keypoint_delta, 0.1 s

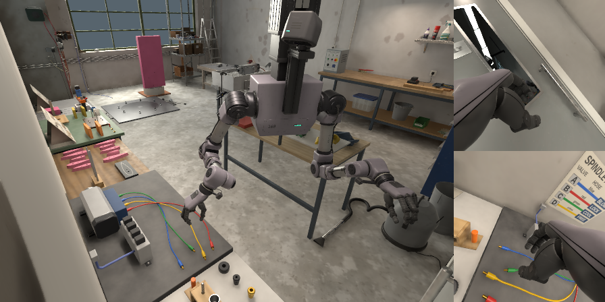R -130 787 806, 3 100 -5, -94 1 -34, 37, tips 15 21 125, 23 73 125, 5 73 125, -11 40 66, -27 38 59. L 603 605 627, 9 75 -65, -8 66 75, 38, tips 15 -21 125, 23 -73 125, 5 -73 125, -11 -40 66, -27 -38 59. Base. Camera 989, 1 48 88, 100 -1 0

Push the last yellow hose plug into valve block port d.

R500500501504500500496500497t499499500i500500500m500500500r500500500l500500499 L500500500500503504501497497t500500500i500500500m500500500r500500500l500500500 B499515522
